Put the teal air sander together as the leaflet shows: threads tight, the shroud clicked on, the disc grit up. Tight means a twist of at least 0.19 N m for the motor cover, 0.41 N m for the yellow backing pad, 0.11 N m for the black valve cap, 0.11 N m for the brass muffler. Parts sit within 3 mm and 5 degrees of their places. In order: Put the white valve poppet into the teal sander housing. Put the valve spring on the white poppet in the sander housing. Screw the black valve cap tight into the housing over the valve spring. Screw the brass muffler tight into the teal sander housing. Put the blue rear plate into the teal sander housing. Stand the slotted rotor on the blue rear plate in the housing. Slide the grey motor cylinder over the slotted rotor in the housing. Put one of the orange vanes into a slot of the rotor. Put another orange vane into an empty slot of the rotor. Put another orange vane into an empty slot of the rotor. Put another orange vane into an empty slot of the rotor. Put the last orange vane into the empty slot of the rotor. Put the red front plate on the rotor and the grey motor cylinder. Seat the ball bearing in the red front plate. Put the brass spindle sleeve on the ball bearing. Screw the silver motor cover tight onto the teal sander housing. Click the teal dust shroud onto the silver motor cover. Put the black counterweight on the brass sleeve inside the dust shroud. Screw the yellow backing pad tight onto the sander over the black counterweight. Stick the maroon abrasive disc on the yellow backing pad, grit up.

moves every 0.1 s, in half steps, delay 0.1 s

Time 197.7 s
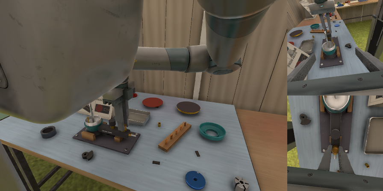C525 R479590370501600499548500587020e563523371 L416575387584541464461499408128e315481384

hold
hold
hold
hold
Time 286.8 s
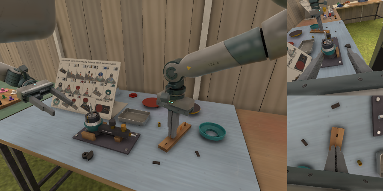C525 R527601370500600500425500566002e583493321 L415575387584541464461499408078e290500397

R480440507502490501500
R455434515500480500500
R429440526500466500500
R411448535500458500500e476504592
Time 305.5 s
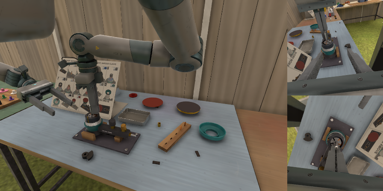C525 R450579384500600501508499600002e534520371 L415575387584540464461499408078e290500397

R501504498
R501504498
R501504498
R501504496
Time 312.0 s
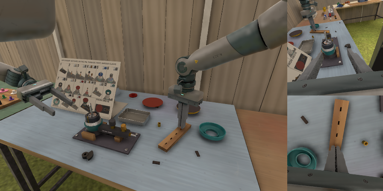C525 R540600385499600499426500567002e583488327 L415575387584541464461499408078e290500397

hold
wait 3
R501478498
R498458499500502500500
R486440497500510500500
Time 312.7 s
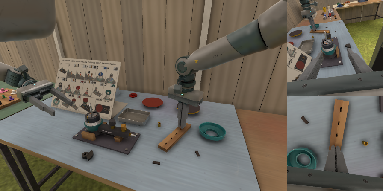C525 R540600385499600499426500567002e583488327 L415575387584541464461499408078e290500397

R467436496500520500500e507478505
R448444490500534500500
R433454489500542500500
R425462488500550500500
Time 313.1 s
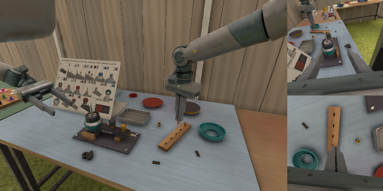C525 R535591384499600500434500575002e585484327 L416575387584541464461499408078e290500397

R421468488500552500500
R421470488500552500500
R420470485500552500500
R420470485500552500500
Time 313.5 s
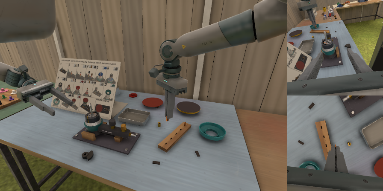C525 R523586383499600500456500590002e583487330 L415575387584541464461499408078e290500397

R419470487500554500500
R419470487500554500500
R417470486500554500500
R419468487500552500500e469534546
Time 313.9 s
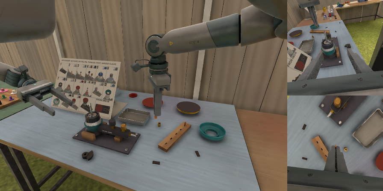C525 R511581381500600500483500598002e580492334 L415575387584541464461499408078e290500397

R419470487500552500500
R421472488500552500500
R421476488500554500500
R421484488500554500500
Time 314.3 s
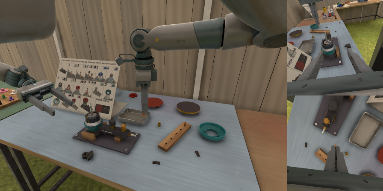C525 R499577379500600500510500599002e575498341 L415575387584541464461499408078e290500397

R421488488500554500500
R421492488500552500500
R421494488500552500500
R420494490503552499500
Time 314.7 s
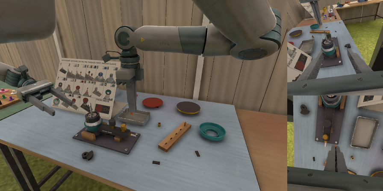C525 R487575378500600500538500593002e567506347 L415575387584541464461499408078e290500397

R420494490503552499500
R420492490502554501500e429548543
R420492490500554500500e433528555
R419492487500554500500e436506569
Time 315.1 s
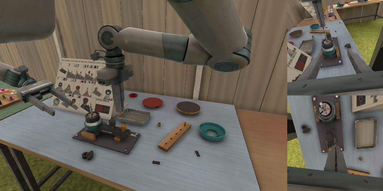C525 R475574377500600500562500579002e557515353 L415575387584541464461499408078e290500397

R421494488500552500500e436492580
R422494491500552500500e436494576
R424496491499552502500e434496568
R428498493499554502500e436492565
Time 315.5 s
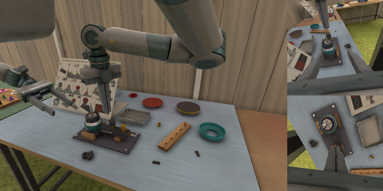C525 R462573375501600500581499559002e547516364 L415575387584540464461499408078e290500397

R429502493500552500500e436488563
R434506499500550500500e435498550
R439512506500546500500
R454516518500534500500
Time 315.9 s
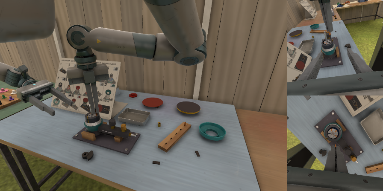C525 R452574375501600500594499535002e536515374 L415575387584540464461499408078e290500397

R469518529
R483514526502508501500
hold
hold
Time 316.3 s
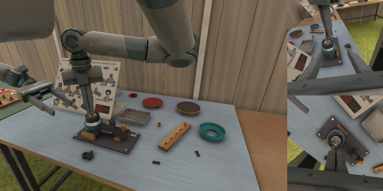C525 R447577379501600500597499524002e530517376 L415575387584540464461499408078e290500397

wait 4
R503498497
hold
hold
hold
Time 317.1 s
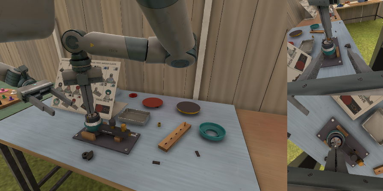C525 R446577379500600500597500524002e530517376 L415575387584540464461499408078e290500397

hold
R501502496
hold
R501504496
R501502496
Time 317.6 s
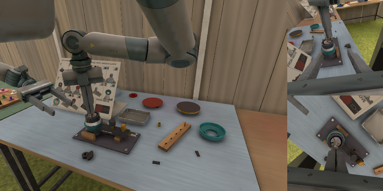C525 R447577379500600500597500524002e530517376 L415575387584540464461499408078e290500397

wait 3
R500498496
hold
hold
R499500497
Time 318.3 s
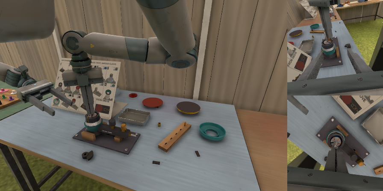C525 R446578379500600500597500524002e530518375 L415575387584540464461499408078e290500397

R501502498
R501504498
hold
R501504496
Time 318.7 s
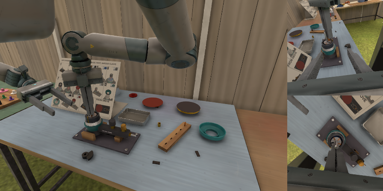C525 R446578379500600500597500524002e530518375 L415575387584540464461499408078e290500397

hold
R501504496
hold
R501504498
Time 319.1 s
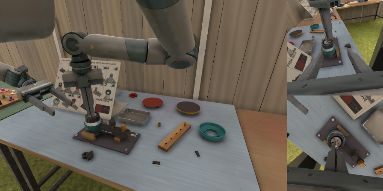C525 R446579379500600500597500524002e530518375 L415575387584540464461499408078e290500397

hold
R501504498
hold
R501504496
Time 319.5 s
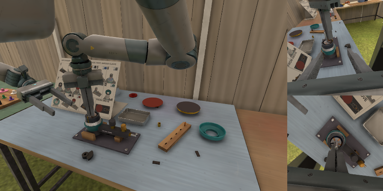C525 R446579379500600500597500524002e530518375 L415575387584540464461499408078e290500397

hold
hold
hold
hold
R501500498500500500514
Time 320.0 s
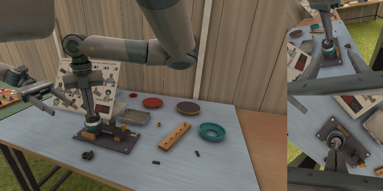C525 R446580379500600500597500524002e530519375 L415575387584540464461499408078e290500397

R501500498500500500507
R501500498500500500495
hold
hold
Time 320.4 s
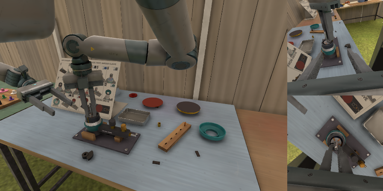C525 R446580379501600500597499524016e530519375 L415575387584540464461499408078e290500397

hold
R501498496500500500495
hold
hold
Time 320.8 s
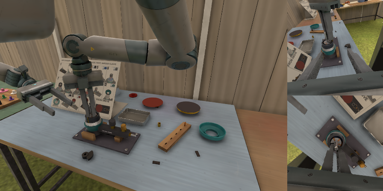C525 R446580379501600500597499524010e530519375 L415575387584540464461499408078e290500397

R501496498
R502486494
R506468491
R524458484502506501500
R554458478502518501500
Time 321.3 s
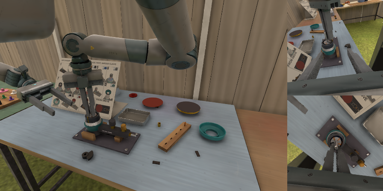C525 R447579379500600500597500524008e530518375 L415575387584540464461499408078e290500397

R584470478502530501500e583480458
R606482482500536500500
R620494492500538500500
R625504505500538500500
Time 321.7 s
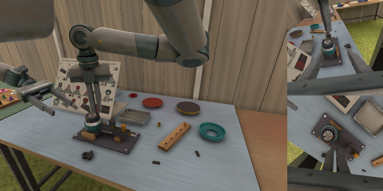C525 R456573376500600501599500512008e540516370 L415575387584540464461499408078e290500397

R626510513500538500500
R627514516500538500500
R626514518500538500505
R626514518500538500500e588456408
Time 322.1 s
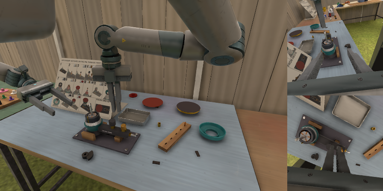C525 R475574377500600500600500492008e557511357 L415575387584540464461499408078e290500397

R626514518500536500500
R626512520500536500500
R626516520500536500500
R626520520501534498500
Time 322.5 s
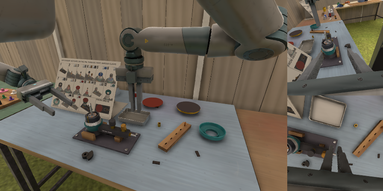C525 R494577380500600500596500473013e570505343 L415575387584541464461499408078e290500397

R624526517501534498500e547462424
R625532515503532499500
R625536515502532501500
R623538515502530501500
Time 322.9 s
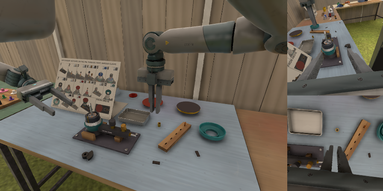C525 R513581384500600500590500456013e578499331 L415575387584541464461499408078e290500397

R623540516500530500500
R621540516501530498500
R612546516501528498500
R592560513501524498500e503500482
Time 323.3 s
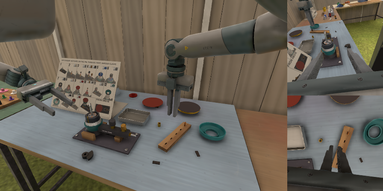C525 R531587386499600500582500442013e581496322 L415575387584541464461499408078e290500397

R565568509501516498500
R539568505
R517554500
R507534498503502499500
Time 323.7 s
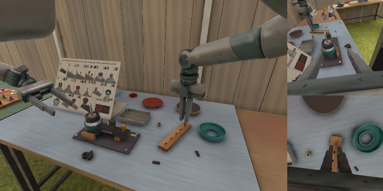C525 R543596388500600500575500434013e581496320 L416575387584541464461499408078e290500397

hold
hold
hold
R498498499500500500500
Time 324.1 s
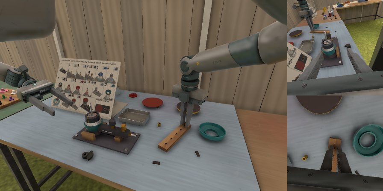C525 R544601388500600500574500433013e581498319 L415575387584541464461499408078e290500397

hold
R497498501
R499498504
R498498506500500500496
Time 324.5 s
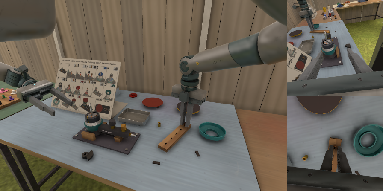C525 R544601388500600500574500433013e580498320 L415575387584541464461499408078e290500397

hold
R497500501500500500497
hold
R499500497500500500497
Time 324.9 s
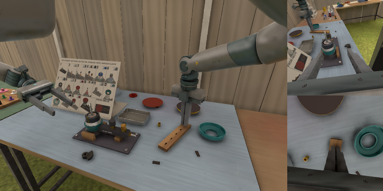C525 R544601389500600500574500433003e580499320 L415575387584541464461499408078e290500397

hold
hold
R499478497500500500504
R494458498
R478438496
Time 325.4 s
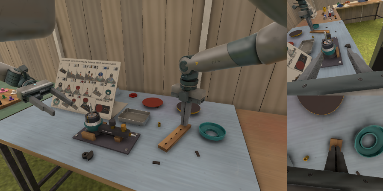C525 R544601389500600500574500433002e580499320 L415575387584541464461499408078e290500397

R457434489500502500500
R429438485500504500500
R407448480500506500500
R392456479500506500500e487514533
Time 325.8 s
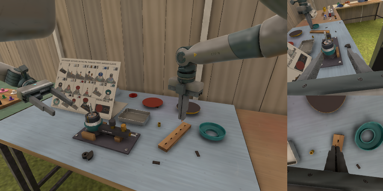C525 R539591388500600501574500433002e581496320 L416575387584541464461499408078e290500397

R387460476500506500500
R387460476500506500500
R387462476499506502500
R387462476499506502500
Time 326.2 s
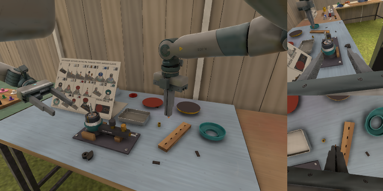C525 R522585385501600501572500430002e579499325 L415575387584541464461499408078e290500397

R385462476499506502500
R385462476500508500500e456540567
R385464476
R383470475498508499500
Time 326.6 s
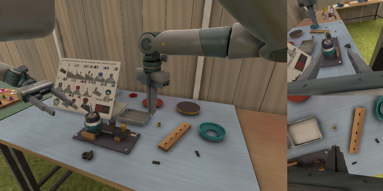C525 R505579382500600501569501428002e574505333 L415575387584541464461499408078e290500397

R382476472498508499500
R382482472499510502500
R383486471500510500500e418556571
R383488471500510500500e416538583
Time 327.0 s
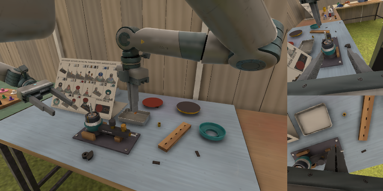C525 R487575379500600500566500425002e564513344 L415575387584540464461499408078e290500397

R383488471500510500500e412528592
R383490471500508500500e409516599
R383490471499508502500e401518592
R382490472499510502500
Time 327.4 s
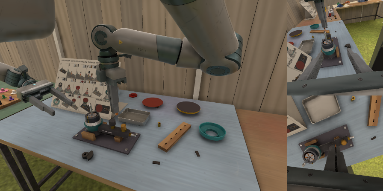C525 R469574375500600501562500421002e551518357 L415575387584541464461499408078e290500397

R381490479499510502500e385520577
R381494491500512500500e382510580
R386498511500512500500
R406506536500512500500
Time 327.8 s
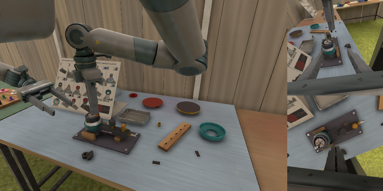C525 R451573372500600500558500418002e534522369 L415575387584540464461499408078e290500397

R434514553499510502500
R474522554
R505524543e511490504
R518518524
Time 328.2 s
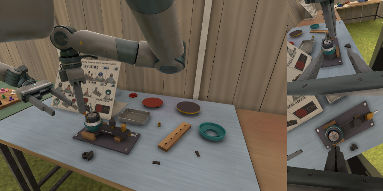C525 R439574378501600499553499415002e522522376 L415575387584540464461499408078e290500397

hold
hold
hold
hold
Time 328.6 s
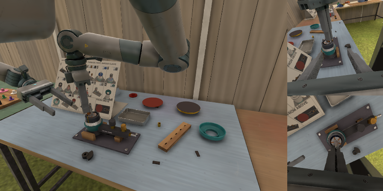C525 R441577381500600500553500415002e525521376 L415575387584541464461499408078e290500397

hold
R501502496
R501504496
hold
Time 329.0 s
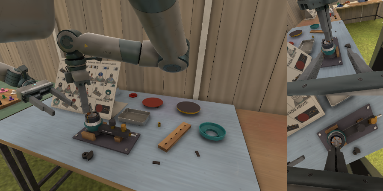C525 R441577382500600500553500415002e525521376 L415575387584540464461499408078e290500397

R501502496
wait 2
R502500494
hold
R502500494
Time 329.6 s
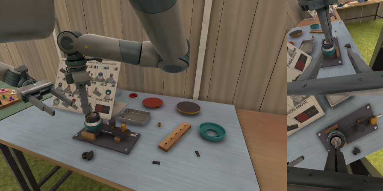C525 R441578381500600500553500415002e525521375 L415575387584540464461499408078e290500397

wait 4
R503500499
R503502499
hold
R501504498
